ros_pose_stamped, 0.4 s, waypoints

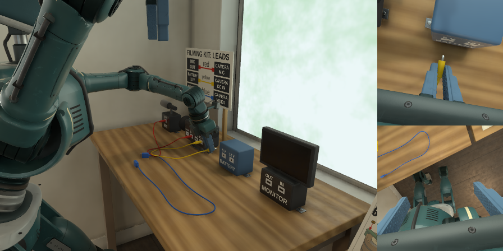R 322 -144 498, 0 0 -100, 0 -100 0, 110. L 560 151 98, 33 7 -94, 19 -98 0, 11. Base. Camera 204 -775 501, 27 91 -31, 96 -28 0
right_pose: {position: {x: 0.3218, y: -0.1441, z: 0.4980}, orientation: {x: -1.000, y: 0.000, z: 0.000, w: 0.000}}
right_gripper: {position: 0.1100}
left_pose: {position: {x: 0.5603, y: 0.1507, z: 0.0978}, orientation: {x: -0.981, y: -0.095, z: -0.171, w: 0.019}}
left_gripper: {position: 0.0106}
base: {forward: 0.0000, left: 0.0000, turn_left: 0.000}

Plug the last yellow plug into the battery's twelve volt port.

right_pose: {position: {x: 0.3216, y: -0.1439, z: 0.4980}, orientation: {x: -1.000, y: 0.000, z: 0.000, w: 0.000}}
left_pose: {position: {x: 0.5653, y: 0.1437, z: 0.0976}, orientation: {x: -0.978, y: -0.108, z: -0.175, w: 0.020}}
left_gripper: {position: 0.0000}
